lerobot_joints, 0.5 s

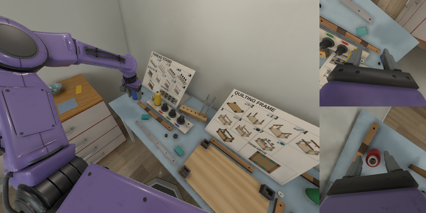R joints 152 120 53 80 12 108 5, 305 -783 902, 8 -33 -94, -97 -25 0, 63. L joints 148 26 8 97 -14 -66 25, 520 319 981, 0 0 -100, 9 100 0, 58. Torso joints 732. Base. Camera 123 24 1444, 61 21 -76, 32 -95 0
{"right_j1.pos": 152.3, "right_j2.pos": 119.7, "right_j3.pos": 52.6, "right_j4.pos": 79.9, "right_j5.pos": 11.7, "right_j6.pos": 108.3, "right_j7.pos": 5.2, "right_grip.pos": 67, "left_j1.pos": 148.5, "left_j2.pos": 25.7, "left_j3.pos": 8.2, "left_j4.pos": 97.2, "left_j5.pos": -14.1, "left_j6.pos": -65.8, "left_j7.pos": 25.1, "left_grip.pos": 62, "t1.pos": 731.8, "forward.pos": 0.0, "left.pos": 0.0, "turn_left.pos": 0.0}

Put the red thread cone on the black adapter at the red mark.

{"right_j1.pos": 151.9, "right_j2.pos": 120.7, "right_j3.pos": 50.7, "right_j4.pos": 79.5, "right_j5.pos": 13.4, "right_j6.pos": 104.5, "right_j7.pos": 7.6, "right_grip.pos": 67, "left_j1.pos": 148.5, "left_j2.pos": 25.7, "left_j3.pos": 8.2, "left_j4.pos": 97.2, "left_j5.pos": -14.1, "left_j6.pos": -65.8, "left_j7.pos": 25.1, "left_grip.pos": 62, "t1.pos": 731.5, "forward.pos": 0.0, "left.pos": 0.0, "turn_left.pos": 0.0}
